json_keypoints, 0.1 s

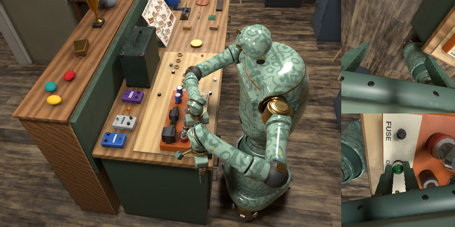R 407 87 893, -1 0 -100, 100 5 -1, 21. L 439 400 1043, 0 0 -100, 0 -100 0, 110. Base. Camera 530 1048 2079, 0 -68 -73, -99 8 -8
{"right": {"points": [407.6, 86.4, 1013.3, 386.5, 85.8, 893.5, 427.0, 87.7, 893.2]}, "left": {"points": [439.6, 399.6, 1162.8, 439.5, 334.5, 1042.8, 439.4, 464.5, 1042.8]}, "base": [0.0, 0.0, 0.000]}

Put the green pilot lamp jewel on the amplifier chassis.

{"right": {"points": [405.6, 85.4, 1010.8, 391.8, 79.6, 890.8, 419.5, 91.1, 890.8]}, "left": {"points": [439.9, 399.7, 1162.7, 439.8, 334.7, 1042.7, 439.7, 464.7, 1042.7]}, "base": [0.1, 0.0, 0.000]}
